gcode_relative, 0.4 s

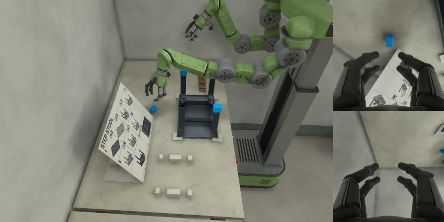R 543 -250 1122, 61 1 -79, -2 100 0, 42, tips 18 -29 147, 18 29 146, -18 29 146, -18 -29 146. L 733 186 982, 32 15 -94, -77 62 -16, 42, tips 18 29 146, 18 -29 147, -18 -29 146, -18 28 146. Base. Camera 548 1181 1874, 8 -70 -71, -100 -8 -4

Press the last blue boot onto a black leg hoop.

T1 G91 G1 X-2.8 Y1.6 Z1.7 A0.0 B-0.2 C0.0 S42.6
T2 G91 G1 X-2.6 Y1.4 Z1.5 A0.0 B-0.2 C0.0 S41.1
M100 (base) 2.5 -1.2 0.0
